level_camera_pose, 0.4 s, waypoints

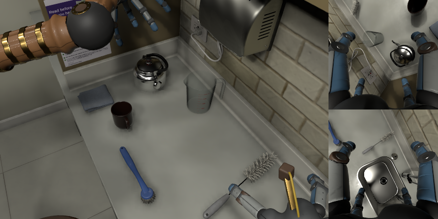R 226 563 210, 18 83 53, 78 20 -59, 195, tips 0 -110 179, 109 0 179, 0 109 179, -109 0 179. L -81 557 943, 48 85 -22, -79 31 -53, 195, tips 0 110 179, 110 0 179, 0 -110 179, -110 0 179. Camera 885, -1 73 68, 100 1 0
R556641303518583553578520441195t500500500i500500500m500500500r500500500 L480639486548585478421531447195t500500500i500500500m500500500r500500500

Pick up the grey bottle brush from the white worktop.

R555644306517584551580518443182t500512500i489500500m500489500r511500500
